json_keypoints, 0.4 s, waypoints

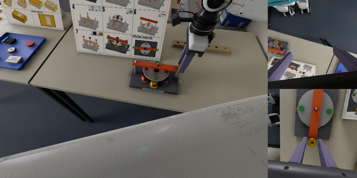R 420 -291 115, 0 0 -100, 90 -44 0, 35. L 397 190 483, 0 0 -100, 0 100 0, 128. Base. Head -14 60. Camera 135 -16 511, 49 -12 -87, -24 -97 0
{"right": {"points": [419.7, -291.3, 234.8, 394.8, -279.2, 114.8, 444.5, -303.6, 114.8]}, "left": {"points": [397.3, 190.1, 603.2, 397.2, 264.0, 483.1, 397.5, 116.0, 483.3]}, "base": [0.0, 0.0, 0.000], "head": [-0.237, 1.047]}

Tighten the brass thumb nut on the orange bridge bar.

{"right": {"points": [419.5, -291.2, 234.6, 393.3, -299.8, 114.6, 445.9, -282.6, 114.6]}, "left": {"points": [397.2, 190.3, 602.9, 397.1, 264.1, 482.9, 397.4, 116.1, 483.0]}, "base": [0.0, 0.1, 0.000]}
